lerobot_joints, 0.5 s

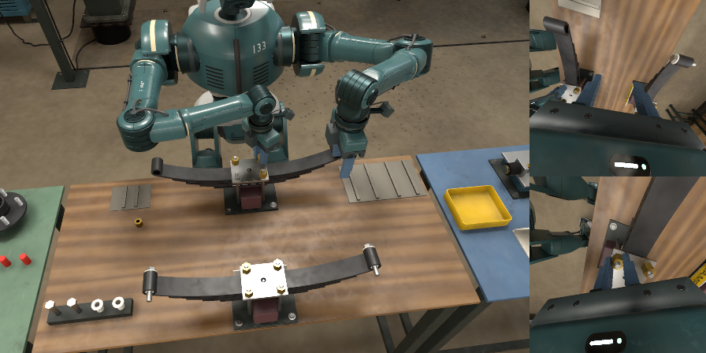R joints 91 7 -90 114 -89 90 165, 291 46 143, 0 0 -100, 85 53 0, 18. L joints 113 41 -91 88 -73 104 -40, 481 209 312, 0 0 -100, 100 1 0, 57. Torso joints 419. Base. Camera 1069 -47 1004, -63 9 -77, 12 99 1
{"right_j1.pos": 91.1, "right_j2.pos": 7.0, "right_j3.pos": -89.7, "right_j4.pos": 114.1, "right_j5.pos": -88.8, "right_j6.pos": 90.0, "right_j7.pos": 165.1, "right_grip.pos": 16, "left_j1.pos": 113.1, "left_j2.pos": 40.8, "left_j3.pos": -91.4, "left_j4.pos": 88.3, "left_j5.pos": -72.7, "left_j6.pos": 104.1, "left_j7.pos": -39.9, "left_grip.pos": 52, "t1.pos": 419.5, "forward.pos": 0.0, "left.pos": 0.0, "turn_left.pos": 0.0}

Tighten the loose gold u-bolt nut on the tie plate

{"right_j1.pos": 91.1, "right_j2.pos": 7.0, "right_j3.pos": -89.7, "right_j4.pos": 114.1, "right_j5.pos": -88.8, "right_j6.pos": 90.0, "right_j7.pos": 164.3, "right_grip.pos": 27, "left_j1.pos": 113.1, "left_j2.pos": 40.8, "left_j3.pos": -91.4, "left_j4.pos": 88.3, "left_j5.pos": -72.7, "left_j6.pos": 104.1, "left_j7.pos": -39.9, "left_grip.pos": 52, "t1.pos": 419.5, "forward.pos": -0.1, "left.pos": -0.1, "turn_left.pos": 0.0}
